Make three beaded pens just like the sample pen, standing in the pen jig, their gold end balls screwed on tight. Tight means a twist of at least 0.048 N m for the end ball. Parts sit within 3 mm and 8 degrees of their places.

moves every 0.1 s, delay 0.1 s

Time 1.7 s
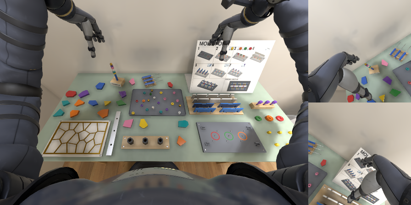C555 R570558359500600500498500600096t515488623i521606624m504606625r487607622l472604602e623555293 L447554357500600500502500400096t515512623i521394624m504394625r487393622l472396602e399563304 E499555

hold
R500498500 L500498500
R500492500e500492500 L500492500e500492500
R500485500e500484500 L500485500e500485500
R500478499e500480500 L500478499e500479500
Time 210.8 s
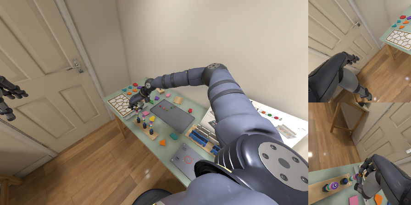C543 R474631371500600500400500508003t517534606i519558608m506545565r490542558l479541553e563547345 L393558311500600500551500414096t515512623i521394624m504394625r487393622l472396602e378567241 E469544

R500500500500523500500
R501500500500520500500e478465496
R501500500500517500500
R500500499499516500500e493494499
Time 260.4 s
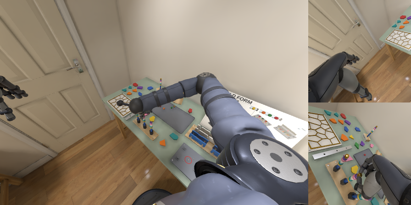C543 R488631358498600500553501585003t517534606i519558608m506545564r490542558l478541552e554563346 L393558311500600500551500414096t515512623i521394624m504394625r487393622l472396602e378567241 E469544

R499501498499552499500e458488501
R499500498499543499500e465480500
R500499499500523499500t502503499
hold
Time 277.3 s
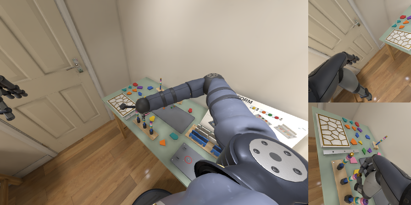C543 R488631358498600500520500598003t517534606i519558608m506544564r490542557l478541553e559565345 L393558311500600500551500414096t515512623i521394624m504394625r487393622l472396602e378566241 E469544

R499500498499552498500e453500502
R499501497499552499500e456481502
R499499498500541499500e467477501
R499499499499520499500
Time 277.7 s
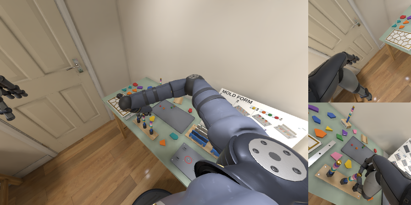C543 R488630358499600501584500554002t517534606i519557608m506544564r490542557l478541553e543560346 L393557311500600500551500414096t515512623i521394624m504394625r487393622l472396602e378566241 E469544

R500499500
R501499500499501500500t501500499i500496498m500500501
Rt501500500i500497499m500500502r500500501l501499501
Rr500500502
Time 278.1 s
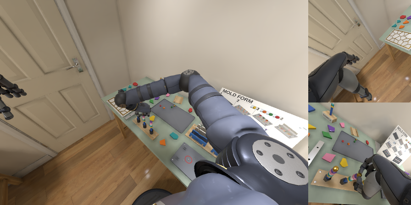C543 R487630358499600500587500550003t517533606i519557608m506544565r490542557l478541553e541559346 L393557311500600500551500414096t515512623i521394624m504394625r487393622l472396602e378566241 E469544

Rm500500502r500499502l501499502
Ri500498499m500500501r500500501l500500501
R500501500t500500499i500500499m500500499r500500498l500501499e499494500
Rt500498500i500501500e498491500
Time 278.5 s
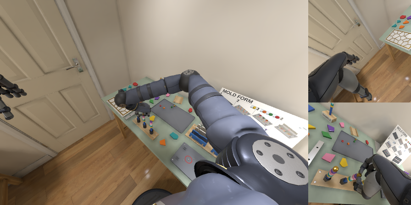C543 R487630358500600500587500550003t518533607i518558608m506544567r490542560l478540554e541558346 L394557311500600500551500414096t515512623i521394624m504394625r487393622l472396602e378566241 E469544

R500500500t500496501i500503500
R500495500t500496500i500504500e498493500
R501485500500499500500t500496500i499507500m500500502r500500502l500499501e503490501
R506482505500495500500t500499500m500499505l500500503e512491502
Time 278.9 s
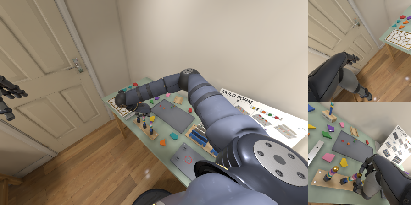C543 R487628358499600500586500550011t518528607i518563608m506544566r490542558l478541553e541556346 L393558311500600500551500414096t515512623i521394624m504394625r487393622l472396602e378566241 E469543

R515487513500488500500m500500506r500499506l501498505e525494502
R522493520500483500500m500500505l501499504e531490501
R526499522500482500500i500500499m500500503r500499505l501499503
R526501523500481500500m500500502r500500502l500500502
